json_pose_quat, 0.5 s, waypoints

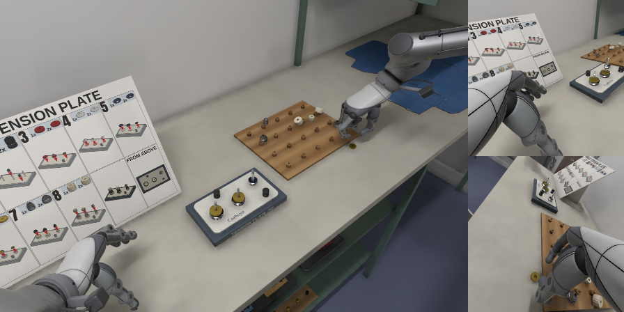R 478 -521 40, 0 0 -100, 47 88 0, 15, tips 16 29 122, 17 73 123, 7 47 80, -11 43 71. L 532 126 78, -6 -45 -89, -91 40 -14, 104, tips 9 10 133, 25 -112 135, 6 -113 135, -11 -113 131. Base. Camera 189 160 601, 56 -47 -68, -67 -74 -4
{"right": {"position": [0.478, -0.521, 0.040], "rotation": [0.001, -0.245, -0.970, -0.001], "gripper": 0.015, "thumb": [0.016, 0.029, 0.122], "index": [0.017, 0.073, 0.123], "middle": [0.007, 0.047, 0.080], "ring": [-0.011, 0.043, 0.071]}, "left": {"position": [0.532, 0.126, 0.078], "rotation": [0.149, 0.517, -0.823, 0.182], "gripper": 0.104, "thumb": [0.009, 0.010, 0.133], "index": [0.025, -0.112, 0.135], "middle": [0.006, -0.113, 0.135], "ring": [-0.011, -0.113, 0.131]}, "base": [0.000, 0.000, 0.000]}

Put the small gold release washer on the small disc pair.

{"right": {"position": [0.477, -0.521, 0.007], "rotation": [0.000, -0.245, -0.970, 0.000], "thumb": [0.016, 0.030, 0.122], "ring": [-0.011, 0.043, 0.072]}}
